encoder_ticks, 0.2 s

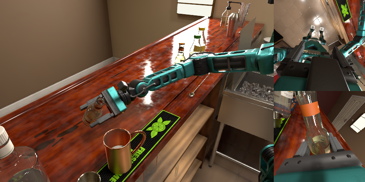R joints 62 46 -67 73 -91 6 -57, 711 -234 100, 88 44 -17, 44 -65 62, 57. L joints 153 0 -94 60 -30 115 -109, 282 -36 461, 0 0 -100, 0 -100 0, 94. Torso joints 271. Camera 598 288 518, -9 -84 -54, -99 12 -3
2755,2567,1282,2883,1012,2120,1396,57,3789,2051,974,2726,1707,3357,811,94,271

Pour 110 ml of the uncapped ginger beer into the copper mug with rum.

2687,2592,1378,2936,769,2159,1646,47,3790,2050,974,2726,1707,3357,812,94,271
